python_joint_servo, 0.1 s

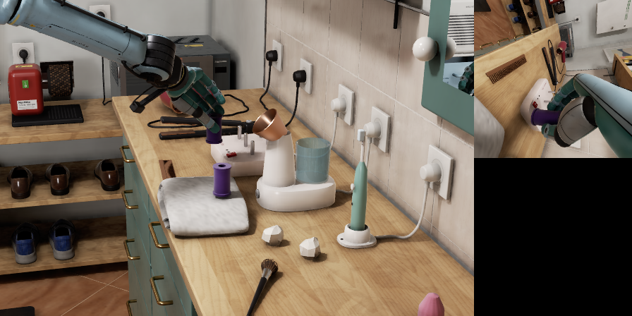R joints 75 -3 7 112 63 30 -137, 496 -578 991, 1 -67 -74, 100 0 1, 28, tips 18 32 148, 24 78 150, 4 78 149, -15 72 145, -33 75 130. Camera -1129 -205 1517, 91 -24 -34, -25 -97 1
arm.servo_j([1.301, -0.054, 0.127, 1.954, 1.101, 0.521, -2.386])
arm.gripper.move(0.028)
arm.move_thumb(0.018, 0.032, 0.148)
arm.move_index(0.024, 0.078, 0.150)
arm.move_middle(0.004, 0.078, 0.149)
arm.move_ring(-0.015, 0.072, 0.145)
arm.move_little(-0.033, 0.075, 0.130)

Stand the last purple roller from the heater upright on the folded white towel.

arm.servo_j([1.437, -0.163, 0.152, 2.049, 1.120, 0.623, -2.486])
arm.gripper.move(0.013)
arm.move_thumb(0.020, 0.047, 0.144)
arm.move_index(0.024, 0.068, 0.147)
arm.move_middle(0.005, 0.073, 0.147)
arm.move_little(-0.033, 0.076, 0.130)
